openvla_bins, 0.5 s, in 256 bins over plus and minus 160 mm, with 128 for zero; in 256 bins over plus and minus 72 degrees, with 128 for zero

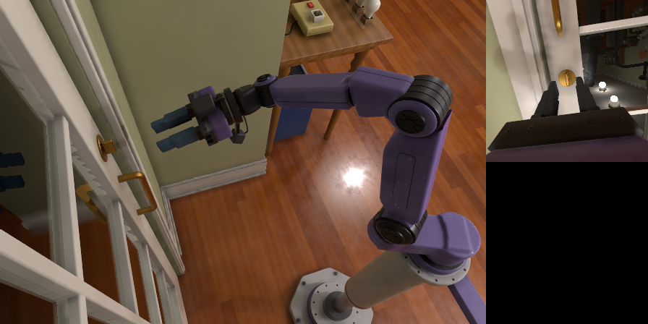R -152 -50 667, -92 39 0, 35 83 -43, 34. Camera 1770, 4 -51 -86

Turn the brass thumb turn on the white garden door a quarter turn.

113 130 125 117 113 140 93
